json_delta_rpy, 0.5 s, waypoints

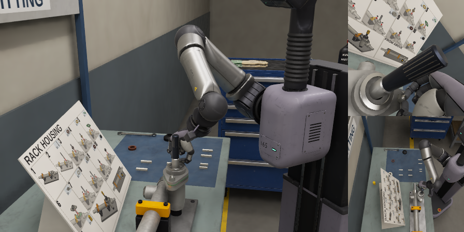R 380 -55 136, 0 0 -100, 37 -93 0, 0, tips 12 32 89, 16 46 90, 6 37 57, -8 34 50. Base. Camera 782 759 572, -41 -86 -31, -90 43 -1

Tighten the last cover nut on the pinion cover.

{"arm": {"position": {"x": 1.9, "y": 1.1, "z": 0.0}, "rotation": {"roll": 0.0, "pitch": 0.1, "yaw": -2.4}, "grip": 0.17, "thumb": {"thumb_x": 2.3, "thumb_y": -12.4, "thumb_z": 1.3}, "index": {"index_x": -2.2, "index_y": 12.3, "index_z": 1.2}, "middle": {"middle_x": -0.8, "middle_y": -0.1, "middle_z": 4.7}, "ring": {"ring_x": 0.0, "ring_y": 0.0, "ring_z": 5.2}}, "base": {"forward": 0.1, "left": 0.2, "turn_left": 0.0}}
